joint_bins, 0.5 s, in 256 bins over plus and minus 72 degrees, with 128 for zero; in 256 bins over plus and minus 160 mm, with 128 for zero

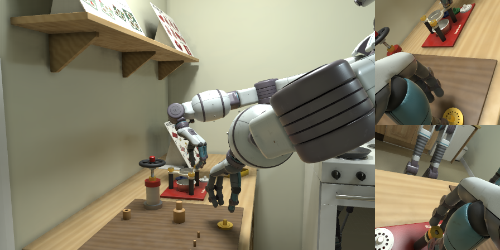R joints 93 27 -91 55 114 -100 -125, 752 -197 116, 0 -1 -100, -89 46 0, 20, tips 21 37 153, 34 77 155, 9 78 154. L joints 80 62 -94 129 34 -51 51, 528 152 86, 0 1 -100, -85 53 0, 40, tips 21 -28 153, 34 -88 154, 9 -88 154. Torso joints 525. Base. Camera 281 1089 457, 37 -92 -12, -93 -37 -1

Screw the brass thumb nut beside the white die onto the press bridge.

124 148 132 152 135 172 192 6 129 134 127 128 125 127 128 126 127 128 128 128 128 128 128 128 85 128 128 128 128 128 128 128 128 128 128 128 128 128
